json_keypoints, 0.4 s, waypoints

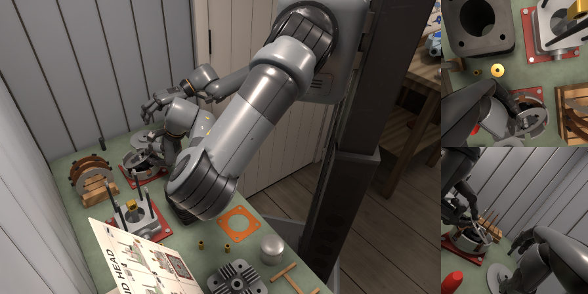R 505 -8 89, 39 31 -87, 68 54 50, 64, tips 17 6 124, 27 86 125, 6 87 125, -13 40 67. L 467 148 78, 86 -18 -47, 46 -9 88, 1, tips 15 -35 122, 24 -52 124, 6 -53 123, -14 -43 57. Base. Camera 69 783 743, 20 -72 -66, -97 -25 -2
{"right": {"points": [458.6, -45.8, 192.9, 476.5, -31.0, 67.9, 533.3, 14.4, 109.5], "thumb": [17.4, 6.3, 123.6], "index": [27.2, 86.4, 124.7], "middle": [5.6, 86.7, 124.7], "ring": [-13.1, 40.0, 66.6]}, "left": {"points": [362.9, 169.1, 134.5, 471.5, 147.0, 87.1, 461.6, 148.9, 68.5], "thumb": [15.5, -34.7, 121.8], "index": [24.0, -52.1, 123.9], "middle": [5.6, -52.5, 123.4], "ring": [-13.6, -42.9, 56.7]}, "base": [0.0, 0.0, 0.000]}

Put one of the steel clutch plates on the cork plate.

{"right": {"points": [458.6, -45.8, 192.9, 476.4, -31.1, 67.9, 533.3, 14.3, 109.5], "thumb": [17.3, 5.8, 123.6], "index": [26.9, 86.5, 124.7], "ring": [-13.3, 40.6, 65.9]}, "left": {"points": [362.8, 169.1, 134.6, 473.2, 146.7, 90.9, 459.6, 149.3, 65.1], "thumb": [14.4, -28.4, 121.9], "index": [24.0, -53.6, 123.8], "middle": [5.6, -54.0, 123.4], "ring": [-13.4, -42.6, 56.6]}}
